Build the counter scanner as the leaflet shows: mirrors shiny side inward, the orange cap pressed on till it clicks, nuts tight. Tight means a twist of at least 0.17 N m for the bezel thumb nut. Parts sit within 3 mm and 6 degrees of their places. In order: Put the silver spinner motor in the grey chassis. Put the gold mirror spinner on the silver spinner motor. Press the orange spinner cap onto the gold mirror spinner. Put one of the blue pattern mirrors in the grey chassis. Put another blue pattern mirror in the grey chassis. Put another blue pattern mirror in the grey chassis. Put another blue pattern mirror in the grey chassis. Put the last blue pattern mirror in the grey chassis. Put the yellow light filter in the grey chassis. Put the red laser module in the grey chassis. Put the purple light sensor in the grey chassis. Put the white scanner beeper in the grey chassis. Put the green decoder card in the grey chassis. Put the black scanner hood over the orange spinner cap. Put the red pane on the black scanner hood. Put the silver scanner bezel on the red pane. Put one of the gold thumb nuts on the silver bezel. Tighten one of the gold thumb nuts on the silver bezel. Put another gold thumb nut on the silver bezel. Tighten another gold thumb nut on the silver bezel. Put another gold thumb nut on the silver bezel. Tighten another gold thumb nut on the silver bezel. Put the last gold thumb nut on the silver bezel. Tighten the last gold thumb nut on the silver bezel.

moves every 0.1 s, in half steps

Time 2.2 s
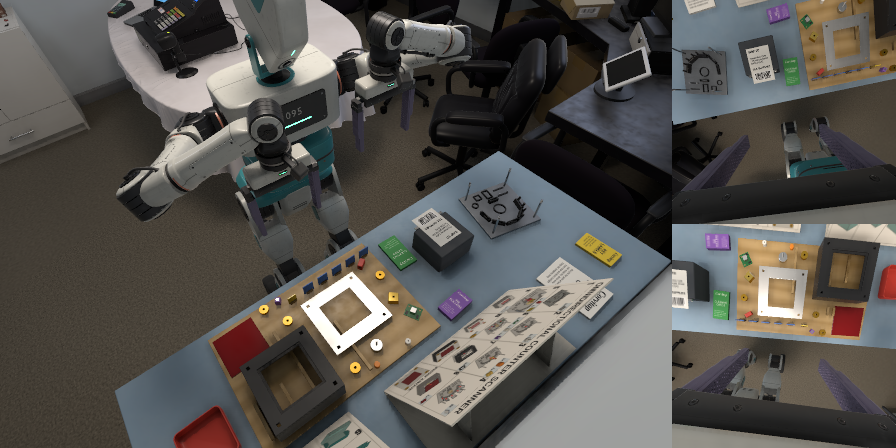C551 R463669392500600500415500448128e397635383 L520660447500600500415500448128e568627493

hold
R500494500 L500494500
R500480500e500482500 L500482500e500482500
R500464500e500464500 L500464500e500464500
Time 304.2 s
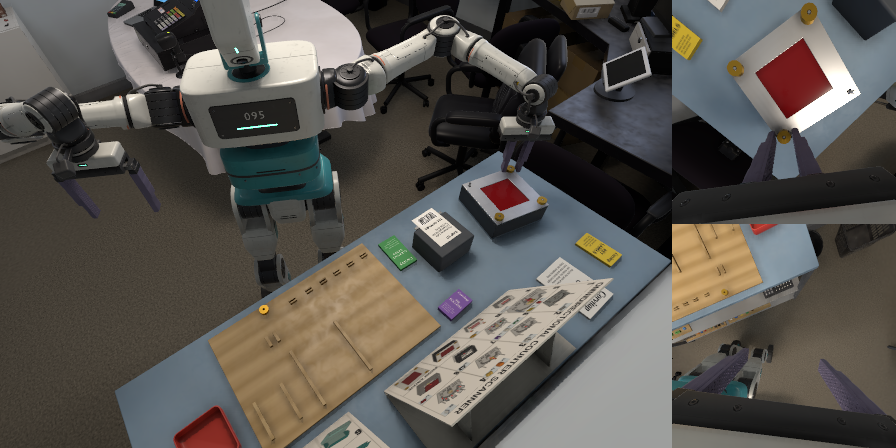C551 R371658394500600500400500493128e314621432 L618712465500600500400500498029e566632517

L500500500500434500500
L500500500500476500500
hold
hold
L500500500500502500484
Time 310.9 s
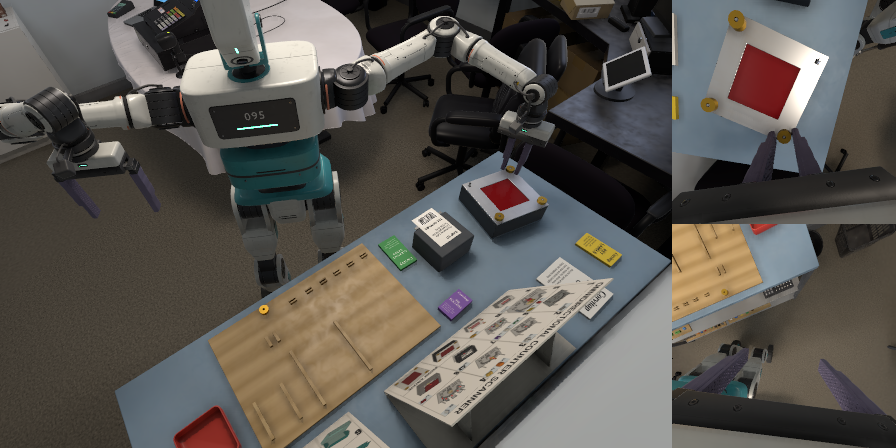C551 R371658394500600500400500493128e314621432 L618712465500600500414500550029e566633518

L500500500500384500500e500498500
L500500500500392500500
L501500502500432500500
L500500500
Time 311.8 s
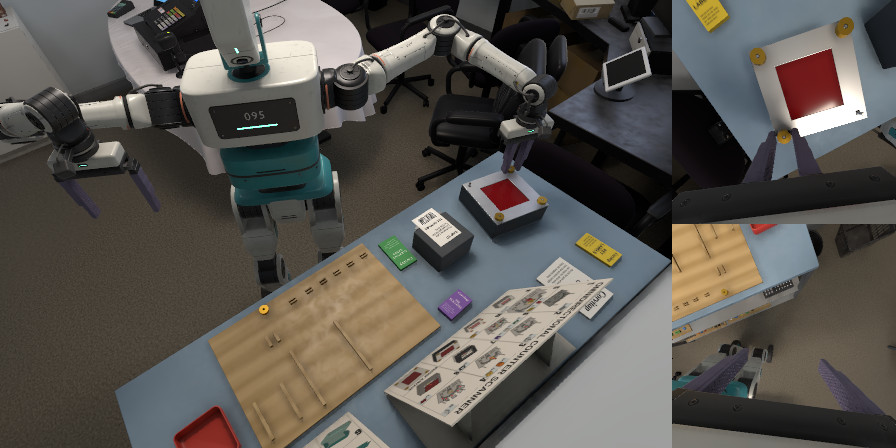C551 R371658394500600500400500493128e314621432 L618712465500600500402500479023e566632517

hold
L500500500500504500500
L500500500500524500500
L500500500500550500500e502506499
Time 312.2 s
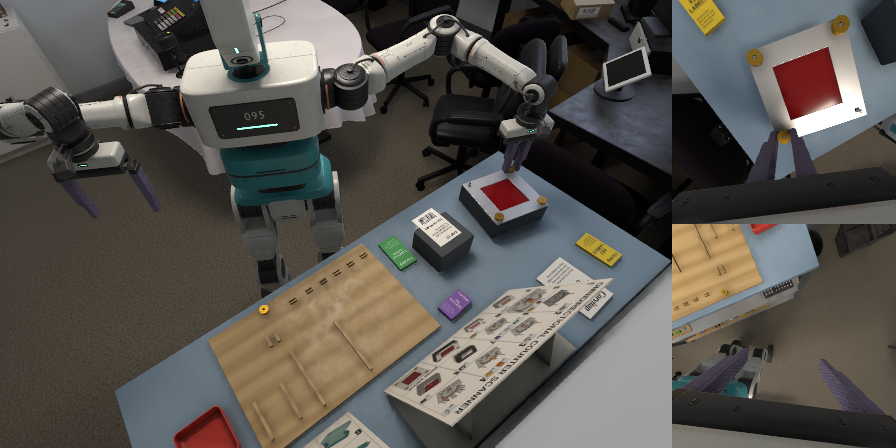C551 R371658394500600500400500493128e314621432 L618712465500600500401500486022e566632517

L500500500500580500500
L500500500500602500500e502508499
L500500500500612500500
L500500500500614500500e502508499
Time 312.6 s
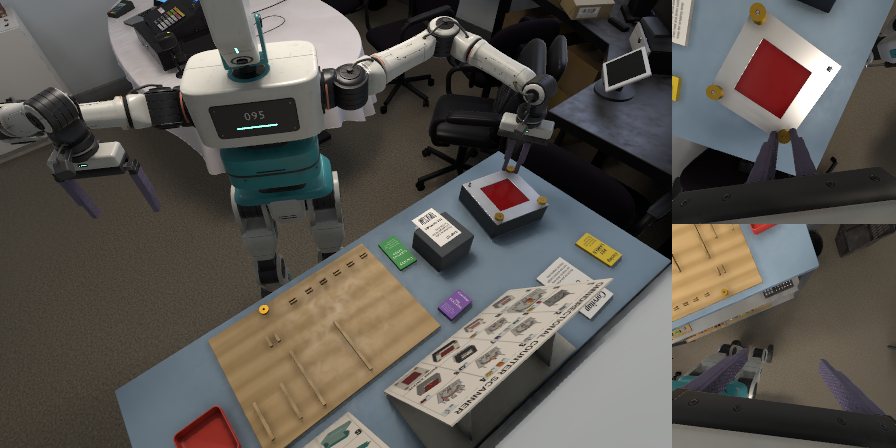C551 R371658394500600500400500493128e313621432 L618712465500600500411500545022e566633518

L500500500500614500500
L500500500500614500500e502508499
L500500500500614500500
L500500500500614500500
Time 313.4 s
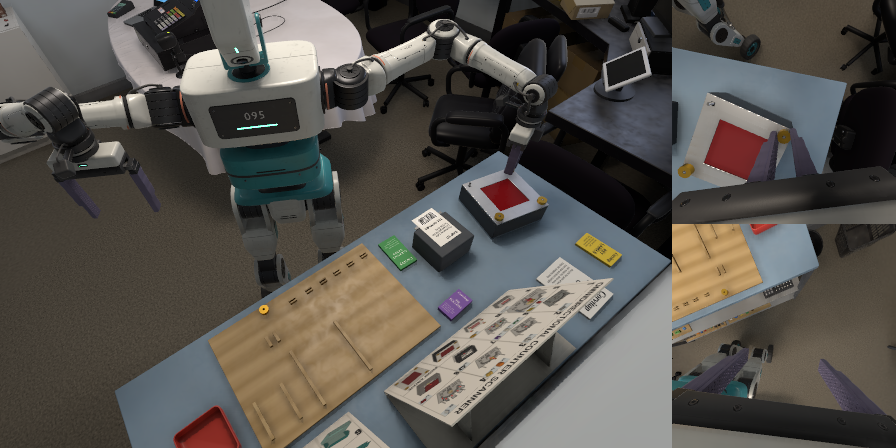C551 R371658394500600500400500493128e313621432 L618712465500600500567500574022e566635518

L500502500500616500500
L500502500500608500500e500504500
L500502500500566500500
L500500500500522500500
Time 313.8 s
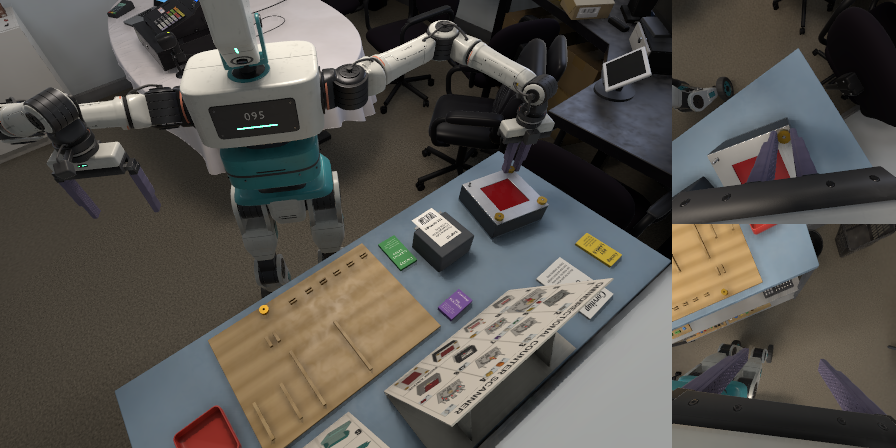C551 R371658394500600500400500493128e314621432 L618712465500600500599500512022e566636518

hold
hold
L500500500500512500500
L500500500500524500500
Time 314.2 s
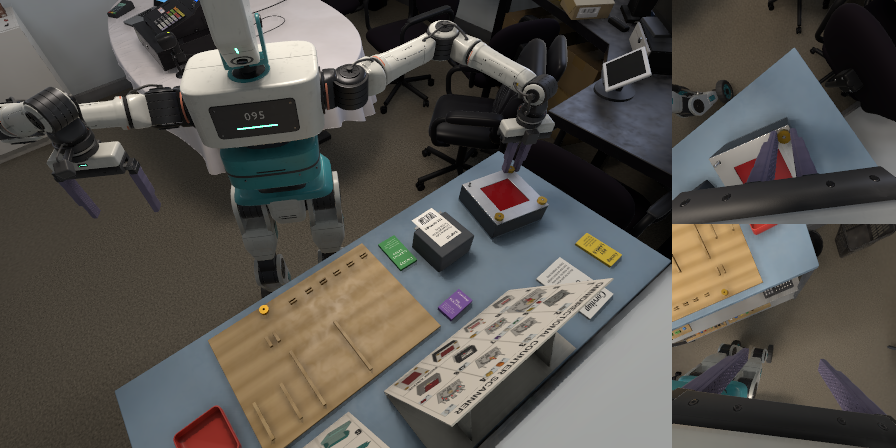C551 R371658394500600500400500493128e314621432 L618712465500600500600500507022e566636518

L500500500500536500500
L500500500500546500500
L500500500500552500500e502508499
L500500500500552500500
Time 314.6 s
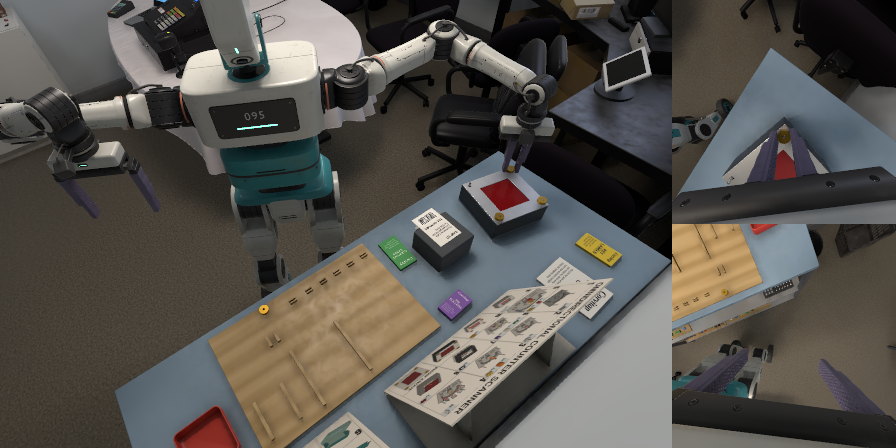C551 R371658394500600500400500493128e313621432 L618712465500600500597500475022e566636518

L500500500500552500500
L500500500500554500500
L500500500500554500500
L500500500500550500500e500504500
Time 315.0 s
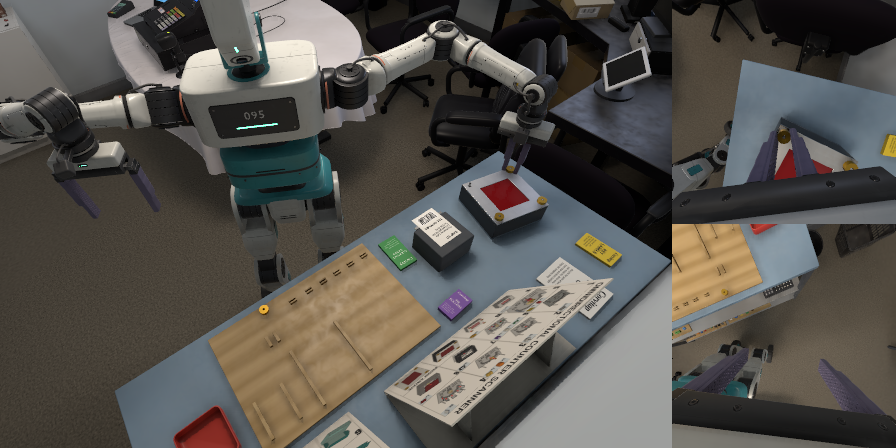C551 R371658394500600500400500493128e313621432 L618712465500600500580500440023e566636518

L500500500500532500500
hold
L499500498500504500500
hold
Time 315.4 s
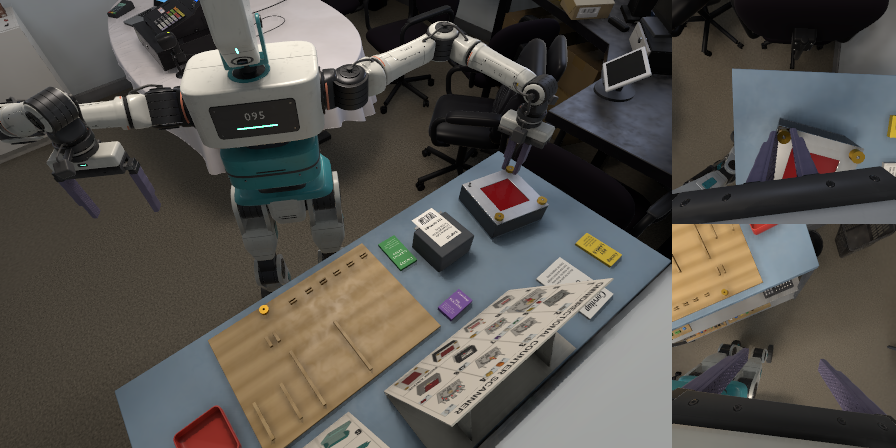C551 R371658394500600500400500493128e314621432 L618712465500600500571500430024e566636518

L499500498500502500514
L500500500500502500510
hold
hold
L497498499
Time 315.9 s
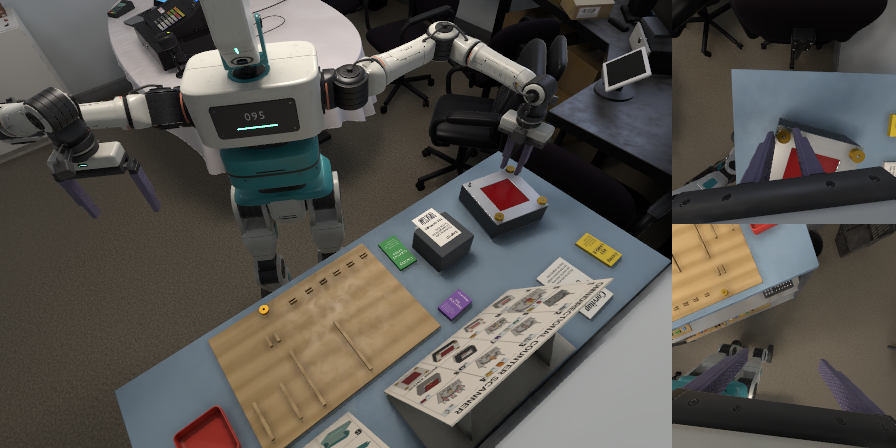C551 R371658394500600500400500493128e314621432 L618712465500600500571500429034e566636518

L494482496500498500500
L483468490500494500500
L449472467500482500500e493494509
L415482447500468500500e496498506
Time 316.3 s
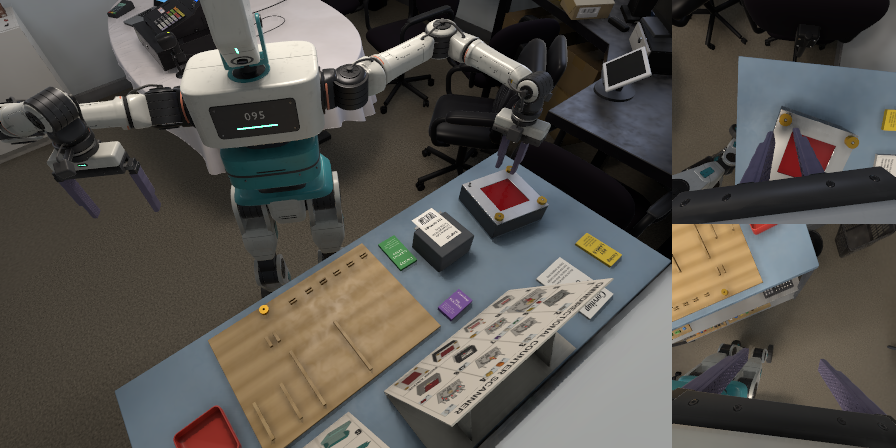C551 R371658394500600500400499493128e314621432 L610707459500600500577500437034e565635519

L397492437500464500500e497498503
L393498432500466500500e505498491
L390500431501466502500e514504481
L390500429499466503500
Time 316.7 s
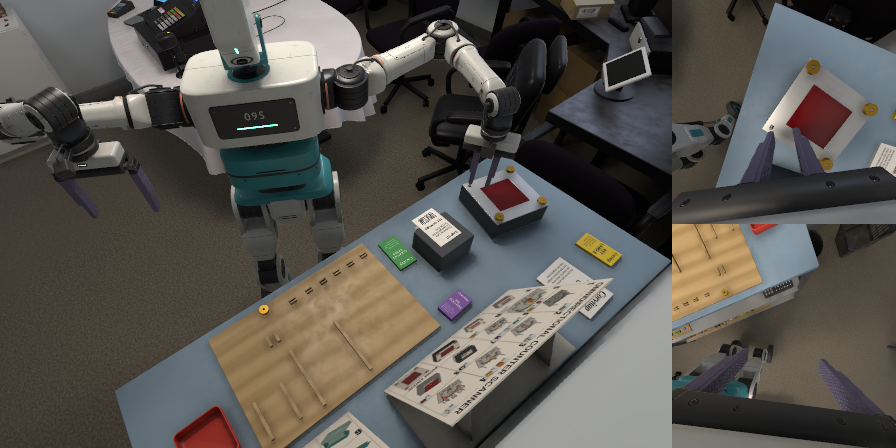C551 R371658394500600500400500493128e314621432 L587706445501600501591499459034e566635518

L390502429499466503500
L390502429499466503500
L390500429499468503500e533510434
L390500431499468503500e534516416
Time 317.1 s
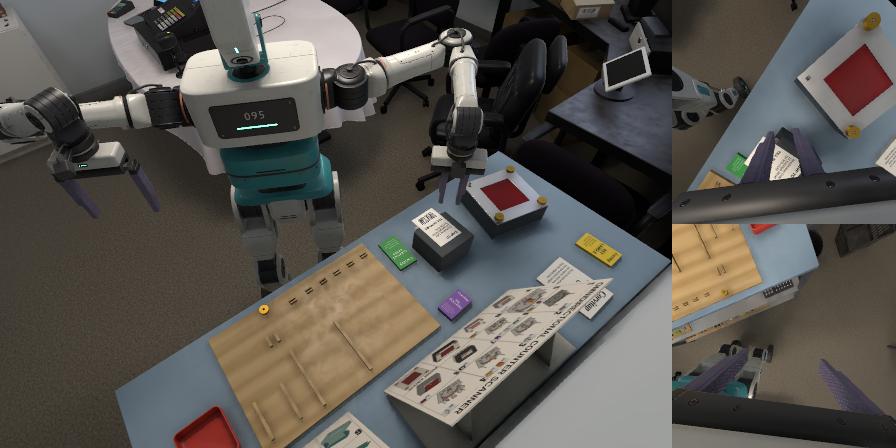C551 R371658394500600500400500493128e313621432 L566706431501600500598499480034e572635506

L391500433499466503500e531514404
L389500434498466501500e527514391
L388500435500466500500
L389500434501466502500
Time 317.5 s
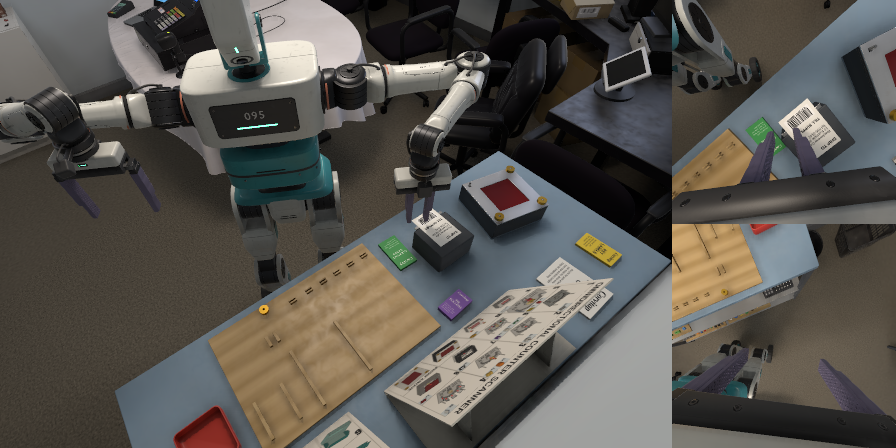C551 R371658394499600500400499493128e314621432 L538706415501600501600499508034e579639481

L388500437499466503500
L386500442498466501500
L384500443498466501500e468512364
L384500443499466503500e452506366
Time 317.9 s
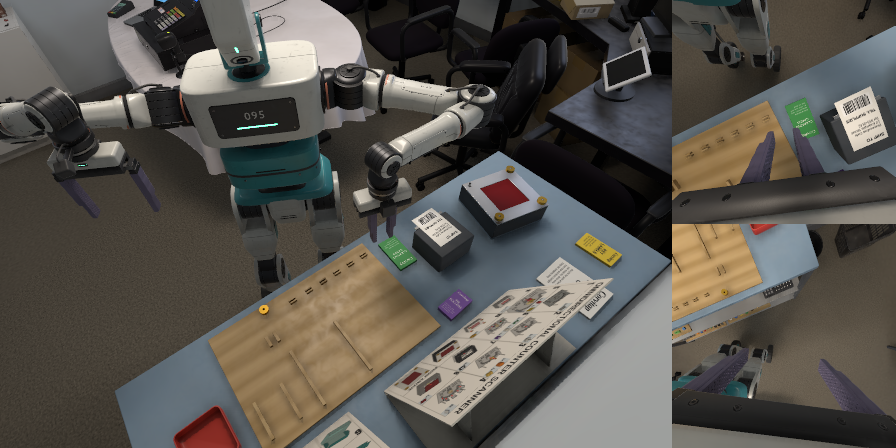C551 R371658394499600500400499493128e314621432 L513706402500600500594499533034e575643450

L384498443499466503500
L384500443498466501500
L384500443498466501500
L385500444498466501500
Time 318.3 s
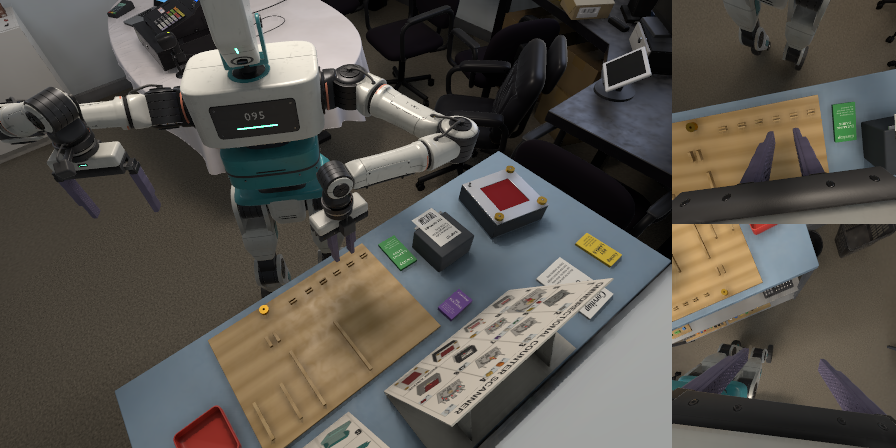C551 R371658394499600500400499493128e314621432 L491706391500600500585499553034e558644423

L385500444499466503500
L384500443499466503500
L384500443498466501500
L384502443498468501500
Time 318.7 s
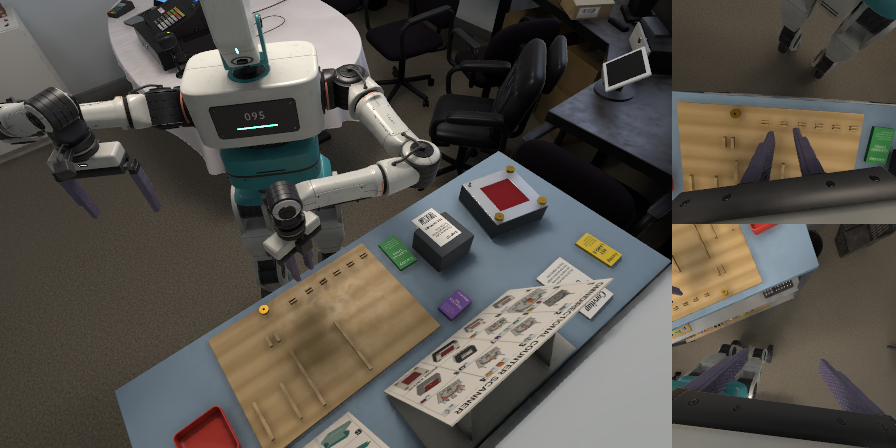C551 R371658394499600500400499493128e314621432 L463706377500600501566499575034e535645406

L384506443498466501500
L390518445498464501500
L409546454498472501500
L435572465496482502500
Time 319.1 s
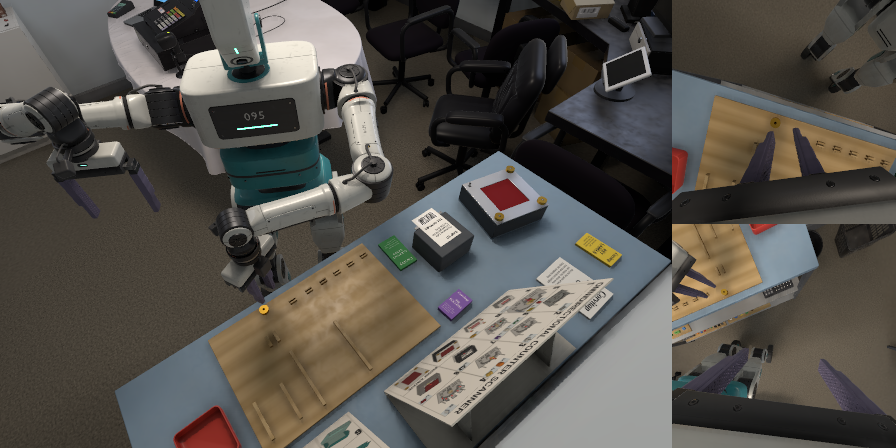C551 R371658394499600500400499493128e314621432 L441713367501600501548498588034e510647398

L465572478
L487554490497498503500
L498530496
hold
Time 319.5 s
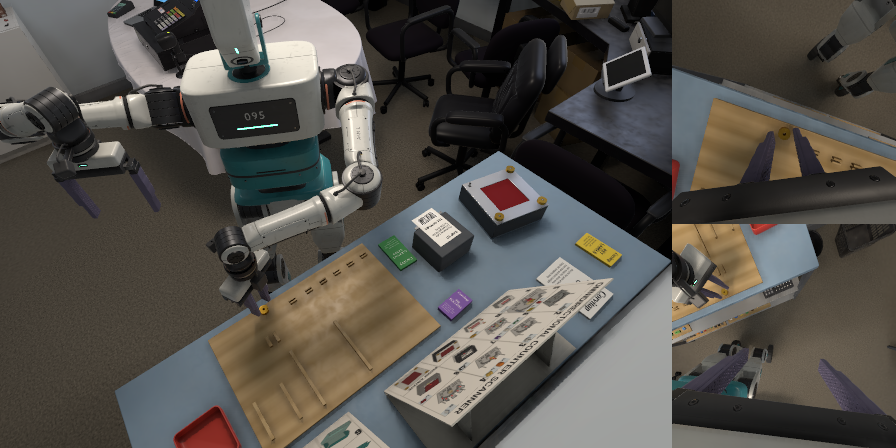C551 R371658394500600500400500493128e314621432 L437722365500600500545500589034e504652399

hold
hold
L504512498500498500500
L504524498
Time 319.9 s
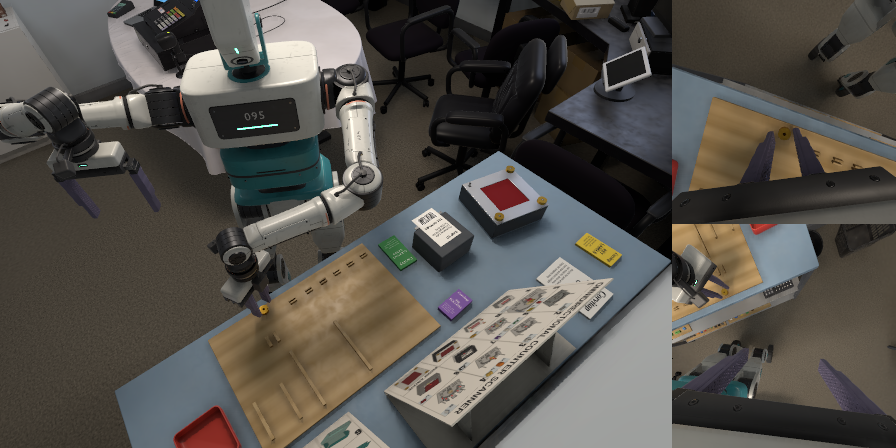C551 R371658394500600500400500493128e314621432 L438723365499600500545500589034e505653399

L502526499
L500522500
L500514500
hold
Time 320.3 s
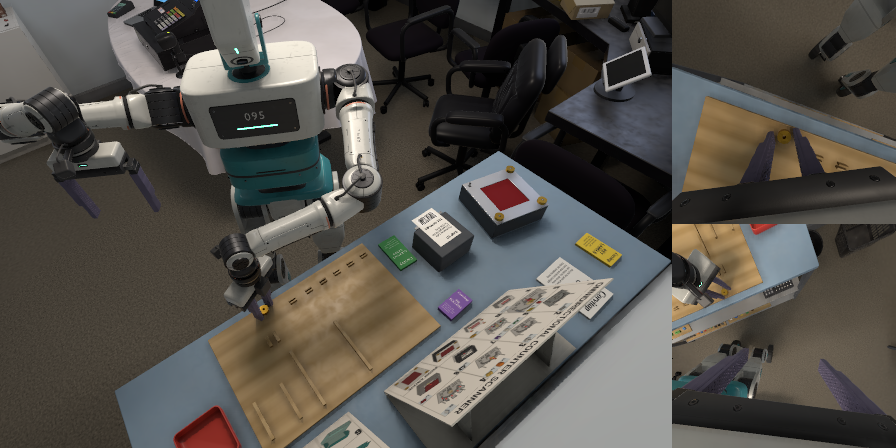C551 R371658394500600500400500493128e314621432 L438728364500600500545500589034e505655399

hold
hold
L500500500500500500477
hold
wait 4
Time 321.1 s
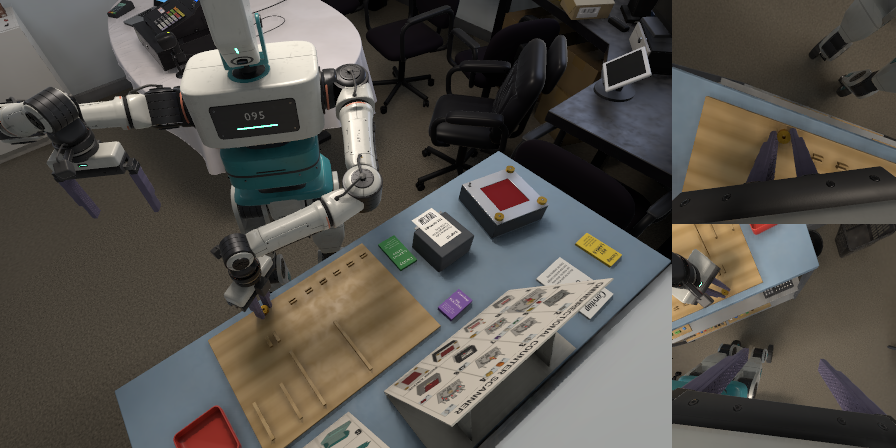C551 R371658394500600500400500493128e314621432 L438728364499600500545500589023e505655399

hold
hold
L500490500500498500500
L501472502500494500500
L506446504500486500500
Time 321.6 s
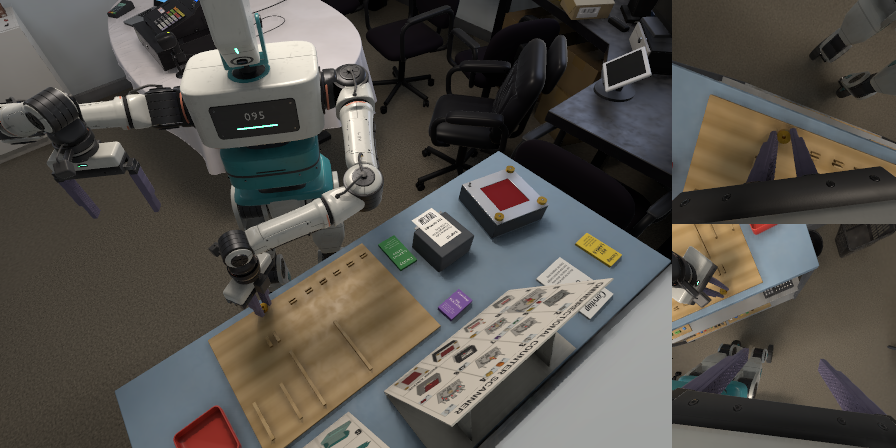C551 R371658394500600500400500493128e314621432 L438725365500600500543500590023e505654399

L517418508502476499500
L541412520501470497500
L572424537502468499500
L596450548502474499500
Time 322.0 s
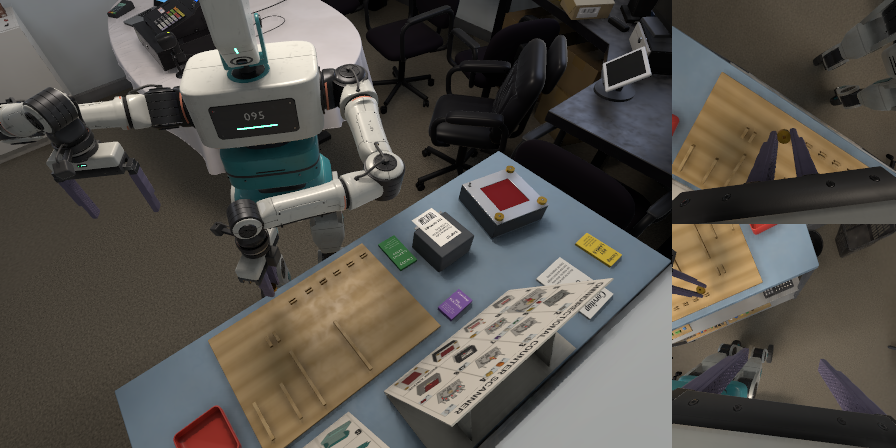C551 R371658394500600500400500493128e314621432 L447708369500600499523501597023e516646399

L610478553502482499500
L616496557502488499500
L616502557504492498500e612496555
L616502557504492498500
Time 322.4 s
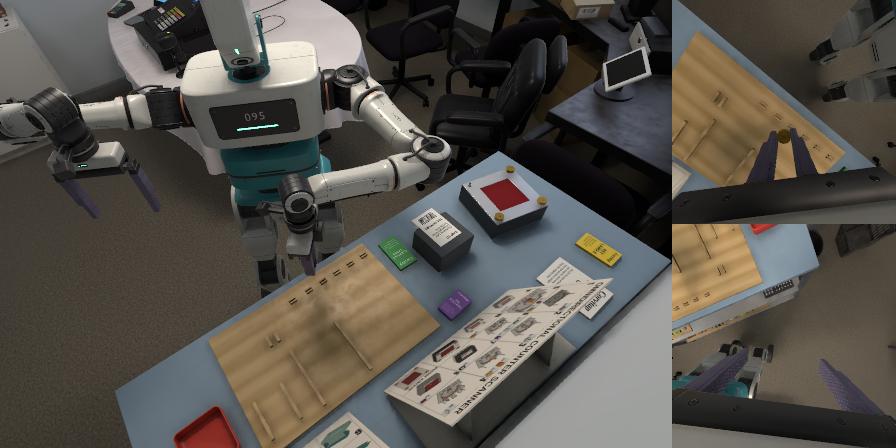C551 R371658394500600500400500493128e314621432 L471705381500600499513501599023e541645409

L614502558504490498500
L616502557502486499500
L616502559502480499500
L616500559502476499500
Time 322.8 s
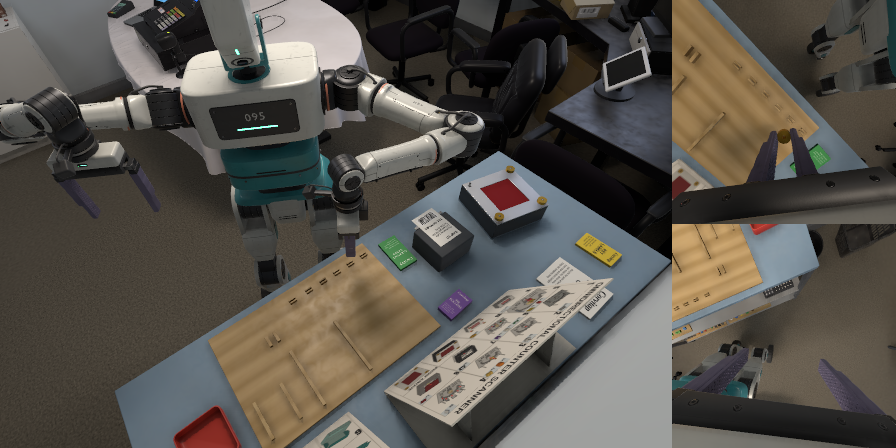C551 R371658394500600500400500493128e314621432 L499705395499600499499501600023e563645429

L616500557502470499500
L616502557504464498500
L615502560504460498500e546482635
L613500561502456499500e534476642
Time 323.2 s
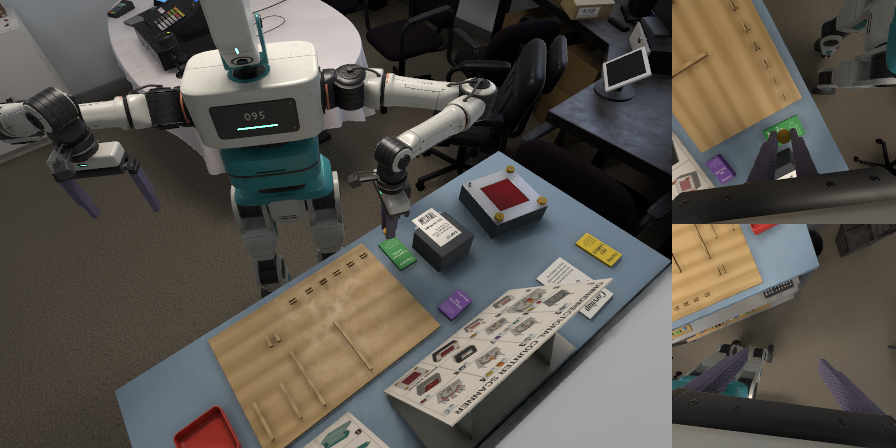C551 R371658394500600500400500493128e314621432 L524705408500600500471500596023e577643457

L611500562501454497500
L610500564501452497500
L609500567500450500500
L607500572500450500500
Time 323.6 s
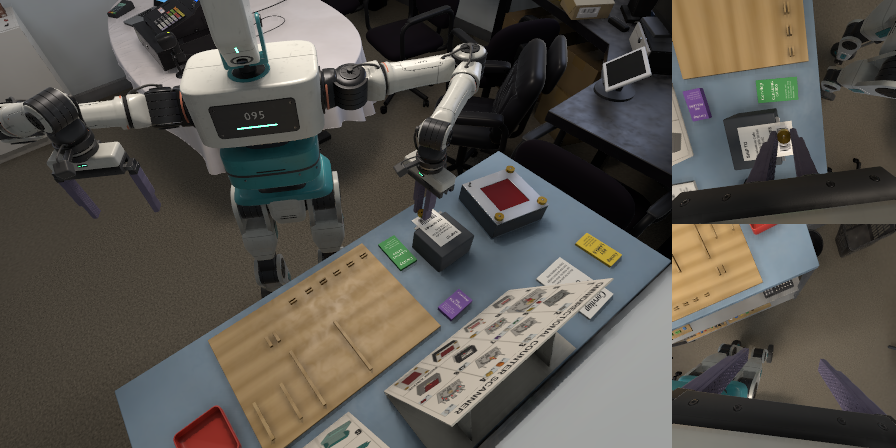C551 R371658394500600500400500493128e313621432 L548705422499600500438500579023e578637489

L602500576502452499500e468484618
L600500577501458497500e460488606
L599500580501462497500e457492592
L595500581502464499500
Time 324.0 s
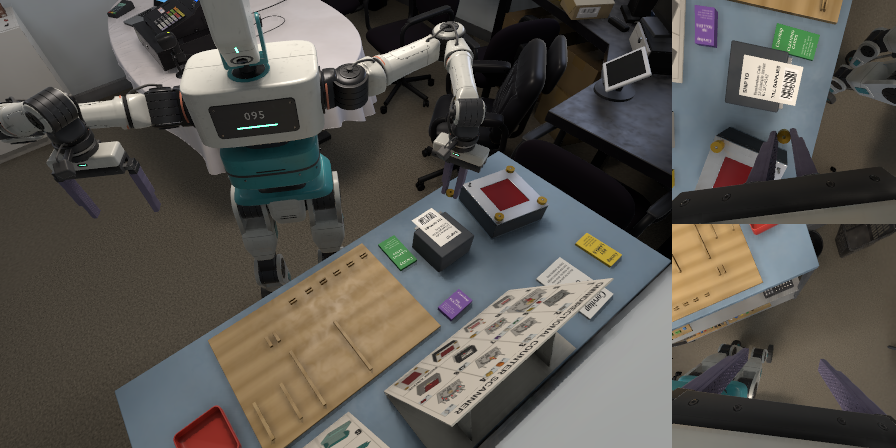C551 R371658394500600500400500493128e313621432 L570705440500600500417500555023e569634513

L591502577502464499500
L577506563501470497500
L553510543
L530510524
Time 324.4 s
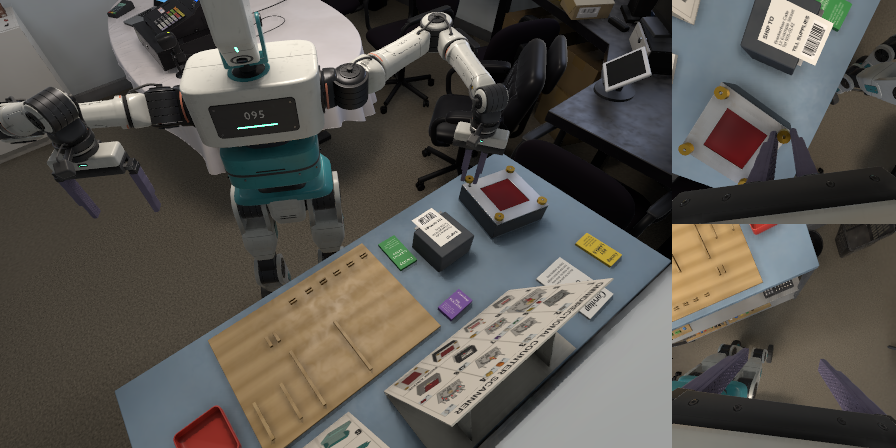C551 R371658394500600500400500493128e313621432 L585707452500600500409500541023e562632523

hold
L503500501
hold
hold
L500500500500498500500
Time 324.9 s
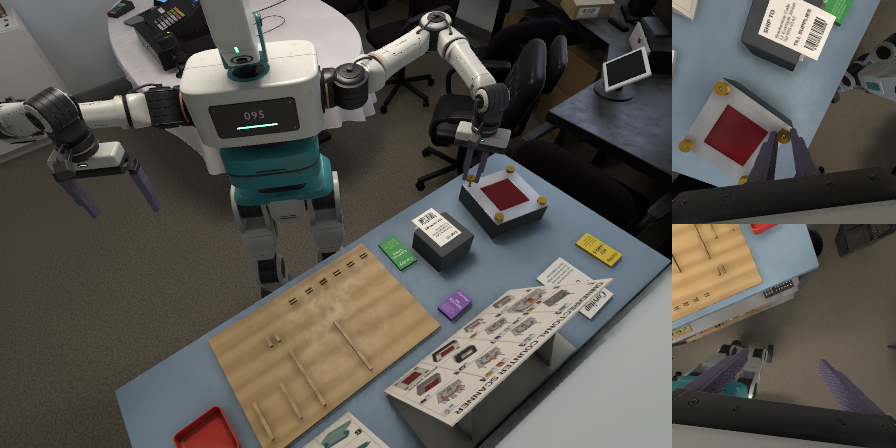C551 R371658394500600500400500493128e313621432 L585707453501600500409501541023e561632523

L502502499e502510499
L502506499e502510499
L502508499
L500508500
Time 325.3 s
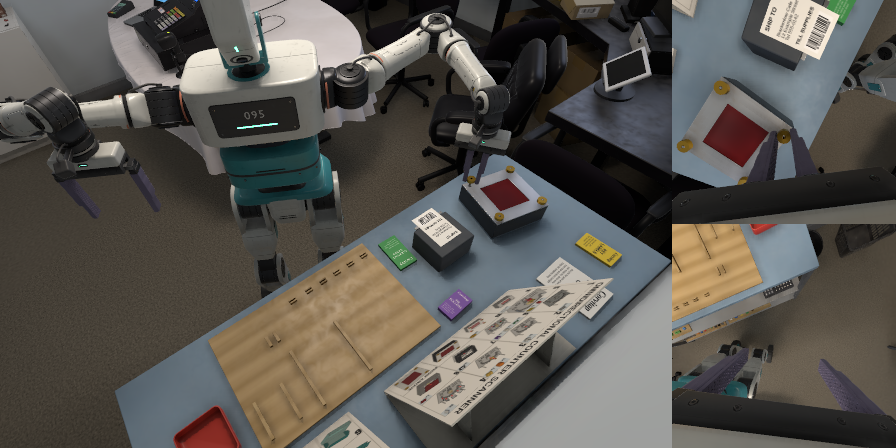C551 R371658394500600500400500493128e313620432 L586708452501600500408500540023e562633523

L498508501
L498508501
L500508500
L500508500501500502500
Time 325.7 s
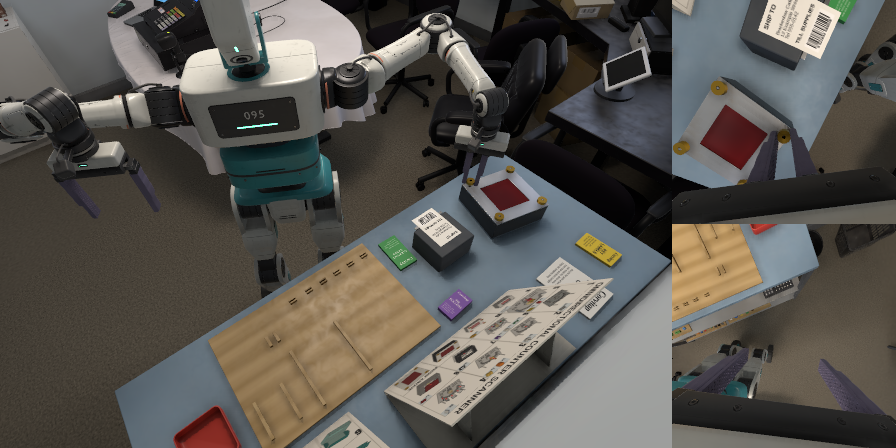C551 R371658394500600500400500493128e313620432 L586710452501600500408501540022e562633523

L500508500
L500506500
hold
hold
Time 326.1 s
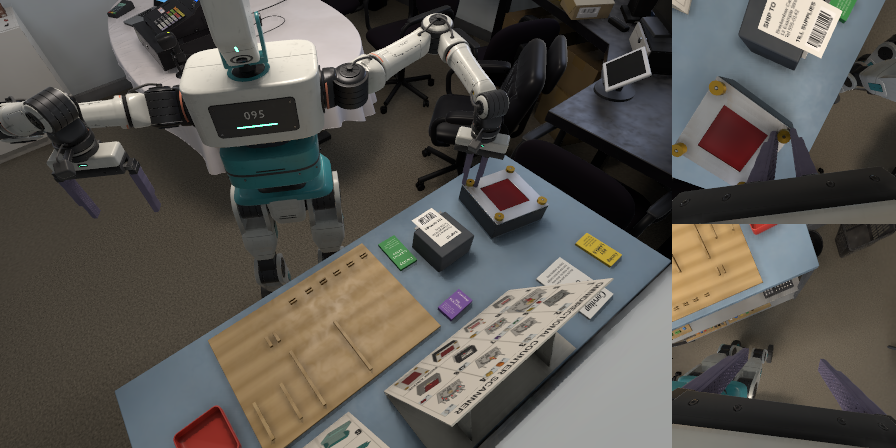C551 R371658394500600500400500493128e313620432 L586711452500600500408500540022e562633523

L500502500500524500500
L500502500500552500500
L500502500500580500500e499506503
L500502500500600500500
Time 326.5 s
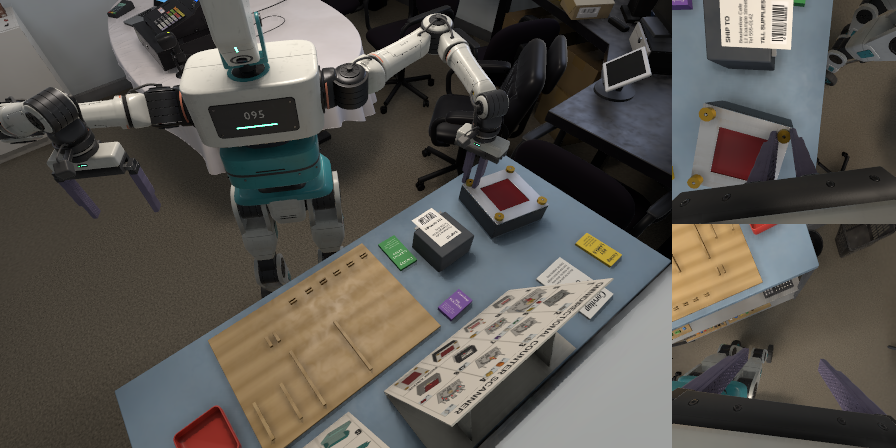C551 R371658394500600500400500493128e313621432 L586711452500600500436500576022e562633523

L500502500498610501500
L500502500500612500500e499504503
L501502502500612500500
L499502503500614500500e497502503
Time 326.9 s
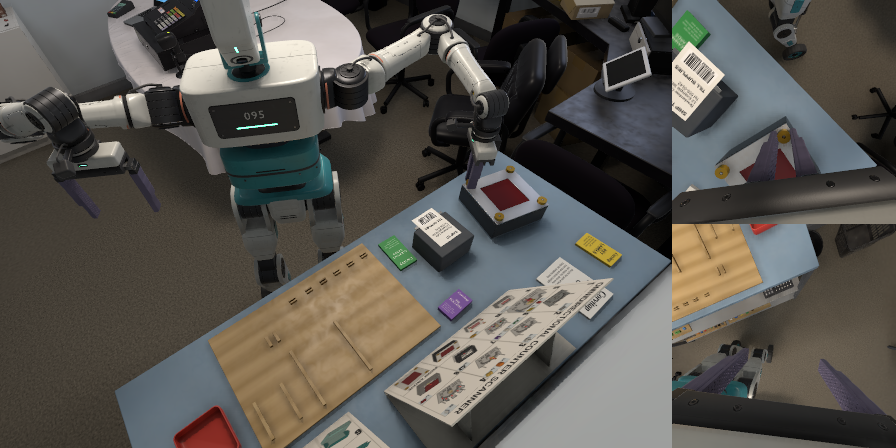C551 R371658394500600500400500493128e313621432 L586711452500600500515500599022e562633523

L499502503500612500500
L499502503500612500500e500506500
L499502503500612500500
L499502503500612500500e500504500
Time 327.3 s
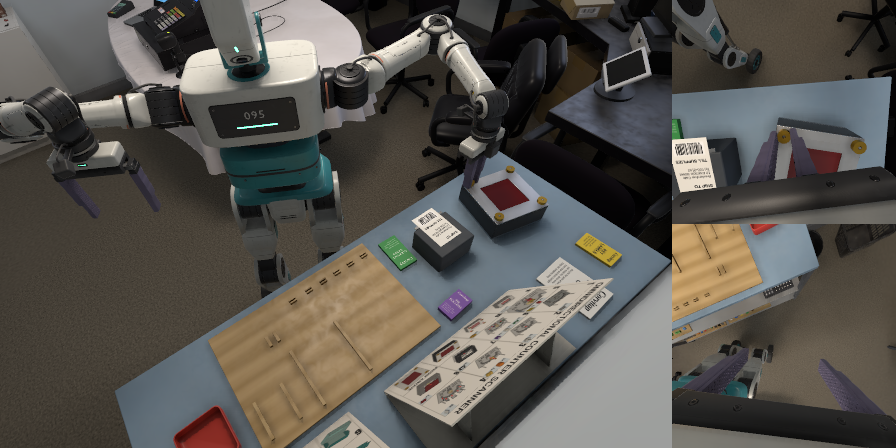C551 R371658394500600500400500493128e313620432 L586711452500600500584500554022e562634523

L499502503500612500500
L499502503500612500500
L502504504502612499500e500500500
L502504504502612499500
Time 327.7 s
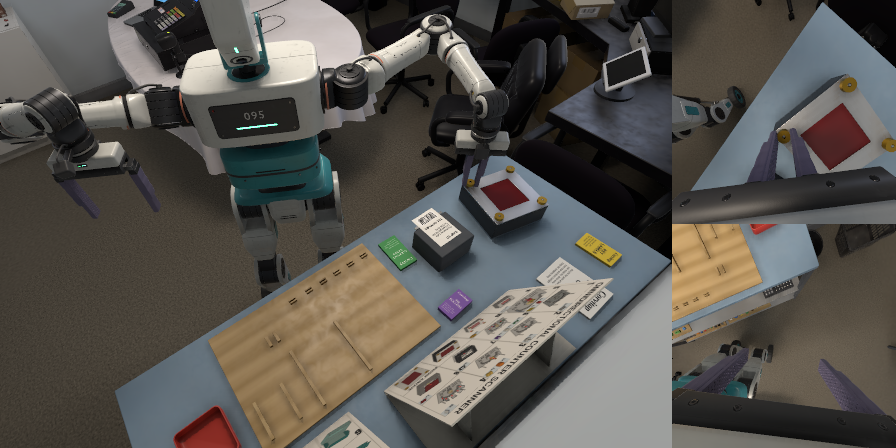C551 R371658394500600500400500493128e313621432 L585711452500600499596500472022e562634523

L502504504502614499500e500502500
L502504504502614499500
L502504504502612499500e500502500
L502504504502612499500
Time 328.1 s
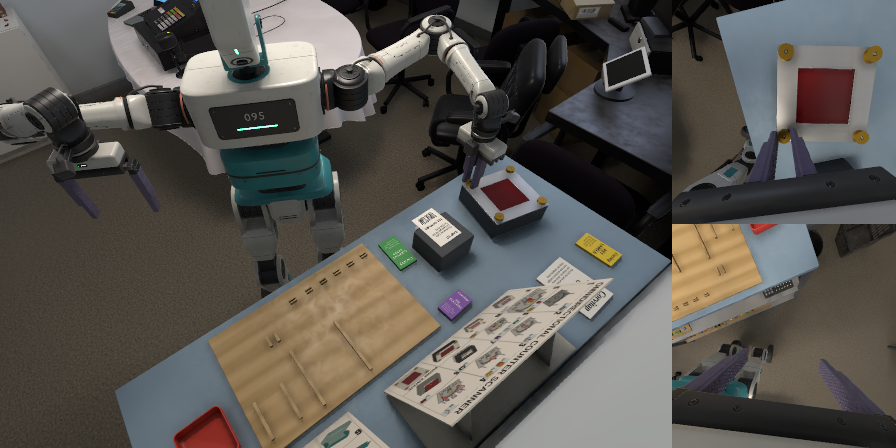C551 R371658394500600500400500493128e314621432 L585711452500600500551500414022e562634523

L502504504500612500500e500502500
L501504502500612500500e502508499
L503504501502612499500
L503504501500612500500e500498500
